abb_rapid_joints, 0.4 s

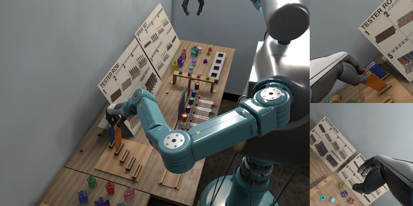R joints 78 77 -41 108 84 -85 17, 466 -401 398, 0 0 -100, 98 18 0, 36, tips 14 22 125, 24 73 126, 6 72 126. L joints 80 47 -87 100 37 -61 69, 590 227 174, 13 0 -99, -99 -3 -13, 0, tips 15 -38 124, 24 -51 126, 7 -52 125. Torso joints 335. Base. Camera 148 934 1030, 27 -69 -67, -93 -36 0
T_ROB_R: MoveAbsJ [77.9,77.2,-41.3,107.6,84.0,-85.5,17.3], vmax, fine, tool0;
T_ROB_R: g_MoveTo 35.5;
T_ROB_R: Set_thumb [14.4,21.8,124.8];
T_ROB_R: Set_index [24.3,72.6,125.6];
T_ROB_R: Set_middle [5.9,72.0,125.7];
T_ROB_L: MoveAbsJ [80.2,47.4,-87.3,100.4,37.0,-61.2,68.5], vmax, fine, tool0;
T_ROB_L: g_MoveTo 0.0;
T_ROB_L: Set_thumb [15.1,-38.4,124.3];
T_ROB_L: Set_index [23.9,-50.8,125.9];
T_ROB_L: Set_middle [6.8,-52.2,125.0];
Set_torso [334.7];
Set_base [0.0,0.0,0.0];

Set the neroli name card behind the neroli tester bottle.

T_ROB_R: MoveAbsJ [78.1,77.1,-41.3,107.6,84.1,-85.6,17.3], vmax, fine, tool0;
T_ROB_R: g_MoveTo 35.7;
T_ROB_R: Set_thumb [14.5,21.5,124.8];
T_ROB_R: Set_index [24.2,72.1,125.6];
T_ROB_R: Set_middle [5.9,72.1,125.7];
T_ROB_L: MoveAbsJ [84.3,45.1,-86.5,114.6,38.2,-76.4,76.6], vmax, fine, tool0;
T_ROB_L: Set_thumb [16.4,-45.8,121.9];
T_ROB_L: Set_index [23.3,-48.4,125.1];
T_ROB_L: Set_middle [6.4,-50.5,123.5];
Set_torso [333.8];
